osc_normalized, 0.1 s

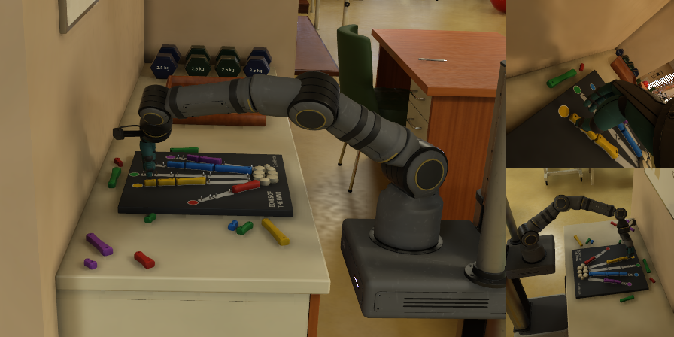R 596 -164 53, 1 -7 -100, 12 -99 7, 25, tips 12 20 105, 18 58 106, 3 58 105. Base. Camera 466 1422 658, -6 -93 -35, -100 5 4

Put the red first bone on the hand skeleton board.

[0.000, 0.003, 0.005, -0.001, 0.000, 0.014, 0.34, 0.000, 0.000, 0.000, 0.000, 0.000, 0.000, -0.005, 0.013, 0.000, 0.000, 0.000, 0.000]
